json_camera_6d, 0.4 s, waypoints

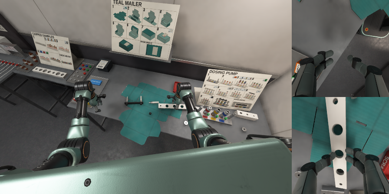R 233 66 872, 0 52 85, 4 -85 52, 23, tips 0 -20 144, 12 20 146, -12 20 145. L -338 73 790, 0 54 84, 22 82 -53, 35, tips 0 27 146, 12 -25 147, -12 -26 147. Base. Head -7 57. Camera 807, 0 -54 -84
{"right": {"position": [0.233, 0.066, 0.872], "rotation": [-0.999, -0.034, 0.017, 0.037, -0.853, 0.521], "gripper": 0.023, "thumb": [0.000, -0.020, 0.144], "index": [0.012, 0.020, 0.146], "middle": [-0.012, 0.020, 0.145]}, "left": {"position": [-0.338, 0.073, 0.790], "rotation": [0.975, -0.186, 0.122, 0.223, 0.820, -0.527], "gripper": 0.035, "thumb": [0.000, 0.027, 0.146], "index": [0.012, -0.025, 0.147], "middle": [-0.012, -0.026, 0.147]}, "base": [0.000, 0.000, 0.000], "head": [-0.126, 0.996]}

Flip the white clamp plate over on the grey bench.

{"right": {"position": [0.236, 0.067, 0.869], "rotation": [-0.998, -0.054, 0.032, 0.063, -0.842, 0.536], "gripper": 0.008, "thumb": [0.000, 0.006, 0.131], "index": [0.012, 0.000, 0.138], "middle": [-0.012, 0.000, 0.138]}, "left": {"position": [-0.338, 0.073, 0.790], "rotation": [0.975, -0.187, 0.121, 0.223, 0.820, -0.527], "gripper": 0.035, "thumb": [0.000, 0.027, 0.146], "index": [0.012, -0.025, 0.147], "middle": [-0.012, -0.026, 0.147]}, "base": [0.000, 0.000, 0.000], "head": [-0.126, 0.996]}
